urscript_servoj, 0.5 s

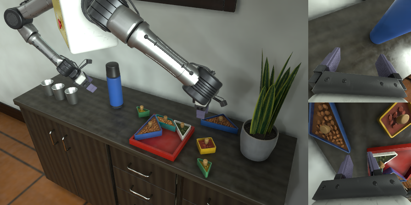R joints 46 37 -86 87 -127 67 -71, 451 -210 957, 1 -2 -100, -79 -62 1, 40. L joints -67 34 -20 118 -69 -31 93, 27 278 973, 64 0 -77, 0 -100 0, 94. Torso joints 642. Base. Camera -176 -1041 1719, 34 75 -56, 91 -42 -2
servoj([0.7962, 0.6442, -1.5095, 1.5146, -2.2188, 1.1674, -1.2402]) # right
rq_move(146) # right
servoj([-1.1626, 0.5911, -0.3499, 2.0592, -1.1969, -0.5348, 1.6194]) # left
rq_move(0) # left
set_torso([0.642])
set_base([0.000, 0.000, 0.0000])

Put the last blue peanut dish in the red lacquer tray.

servoj([0.8810, 0.4866, -1.4637, 1.0926, -2.0369, 1.1126, -1.5541]) # right
